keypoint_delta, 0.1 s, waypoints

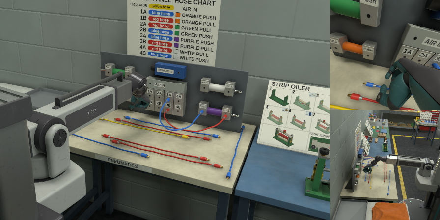R -128 646 1581, -37 91 17, 56 7 83, 5, tips 18 31 104, 18 65 105, 6 36 86, -9 32 79, -18 32 70. Base. Camera 719, 2 38 93, 100 -4 0

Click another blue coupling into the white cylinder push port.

R472546529499500487487499483t501500500i500500500m500500500r500499498l500500501 B500500500
